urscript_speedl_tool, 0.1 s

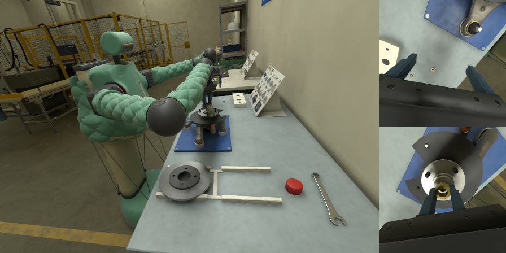R 61 351 945, 0 100 0, -76 0 -65, 29. L 118 321 1206, 0 100 0, -100 0 -8, 110. Base. Camera 535, -6 45 89, 99 12 0

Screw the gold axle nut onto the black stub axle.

speedl(in_tool([-0.006, -0.014, 0.002, 0.00, 0.00, 0.00]), a=5) # right
rq_move(255) # right
speedl(in_tool([0.000, 0.000, 0.000, 0.00, 0.00, 0.00]), a=5) # left
rq_move(0) # left
set_base([0.000, 0.000, 0.00])
